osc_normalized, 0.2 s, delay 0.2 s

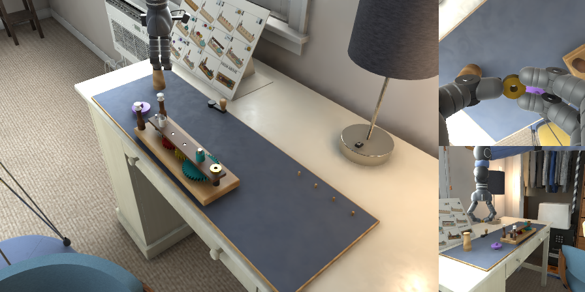R 704 25 147, 1 1 -100, -47 -88 -1, 14, tips 0 -20 158, 15 17 160, -15 17 160. Base. Camera 402 -949 701, 33 67 -66, 89 -45 -1

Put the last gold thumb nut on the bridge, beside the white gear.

[-0.139, -0.247, 0.000, 0.005, 0.010, -0.332, 1.00, 0.000, 0.000, 0.000, 0.000, 0.000, 0.000, 0.000, 0.000, 0.000, 0.000, 0.000, 0.000]
